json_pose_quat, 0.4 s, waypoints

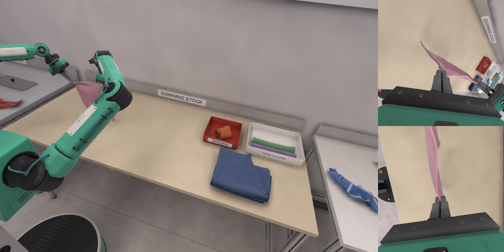R 691 -102 292, 10 20 -97, 99 1 10, 3. L 686 139 302, 18 -50 -85, 29 -80 53, 3. Base. Camera -225 -852 901, 76 18 -62, 28 -96 7
{"right": {"position": [0.691, -0.102, 0.292], "rotation": [0.036, -0.696, -0.709, -0.107], "gripper": 0.003}, "left": {"position": [0.686, 0.139, 0.302], "rotation": [0.270, 0.947, 0.167, 0.049], "gripper": 0.003}, "base": [0.000, 0.000, 0.000]}

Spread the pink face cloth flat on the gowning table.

{"right": {"position": [0.716, -0.102, 0.288], "rotation": [0.039, -0.698, -0.707, -0.108], "gripper": 0.000}, "left": {"position": [0.711, 0.140, 0.297], "rotation": [0.271, 0.947, 0.168, 0.049], "gripper": 0.002}}
